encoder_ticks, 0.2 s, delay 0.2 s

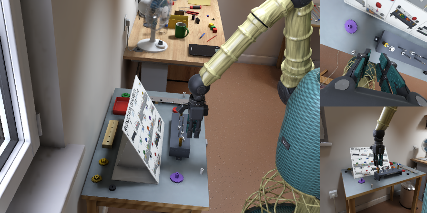R joints 163 -11 5 127 15 -36 7, 559 -134 157, -1 -1 -100, -18 -98 1, 26. Torso joints 454. Camera 1021 1069 1123, -21 -81 -55, -98 21 7
3902,1923,2109,3497,2214,1640,2122,26,454

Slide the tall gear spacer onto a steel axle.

3851,1907,2219,3499,2184,1714,2228,26,454
